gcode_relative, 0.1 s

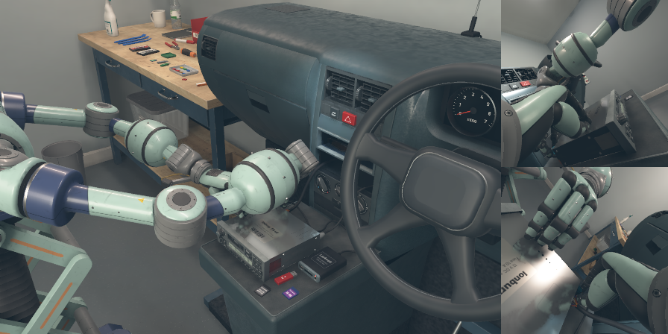R 654 -331 47, 28 4 -96, -4 100 3, 0, tips 15 34 124, 16 54 125, 6 44 66, -10 42 58. L 523 -332 65, 19 -59 -79, -23 75 -62, 0, tips 14 -46 122, 21 -52 126, 4 -50 125, -12 -51 122. Camera 0 -1102 713, 51 71 -49, 80 -60 -2

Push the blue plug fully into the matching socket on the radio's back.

T1 G91 G1 X-0.9 Y-0.3 Z0.3
T1 M100 (thumb) 0.2 2.0 -0.3
T1 M100 (middle) 0.0 0.1 -1.2
